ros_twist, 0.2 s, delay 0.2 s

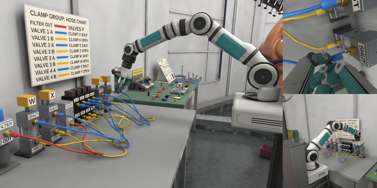R 800 -15 135, 30 7 -95, 42 -91 6, 16, tips 0 -10 147, -20 6 93, 17 22 146, -6 8 147, 13 4 124. Base. Camera 160 1069 393, 40 -89 -22, -91 -41 1

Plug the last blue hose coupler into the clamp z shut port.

twist: {linear: {x: 0.007, y: 0.002, z: -0.001}, angular: {x: 0.00, y: 0.00, z: 0.00}}
gripper: {position: 0.000}
thumb: {thumb_x: 0.000, thumb_y: 0.000, thumb_z: 0.000}
index: {index_x: 0.000, index_y: 0.000, index_z: 0.000}
middle: {middle_x: 0.000, middle_y: 0.000, middle_z: 0.000}
ring: {ring_x: 0.000, ring_y: 0.000, ring_z: 0.000}
little: {little_x: 0.000, little_y: 0.000, little_z: 0.000}
cmd_vel: {linear: {x: 0.000, y: 0.000}, angular: {z: 0.00}}
